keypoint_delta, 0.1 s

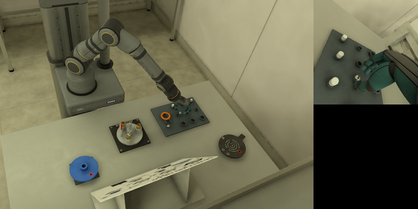R 245 1048 892, 0 100 0, 100 0 -8, 26, tips 13 20 105, 20 59 106, 6 58 105. Base. Camera 1085, 9 75 66, 99 -12 0

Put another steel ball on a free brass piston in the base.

R499512502496499500505499500t500499500i500500500m500500500 B500500500
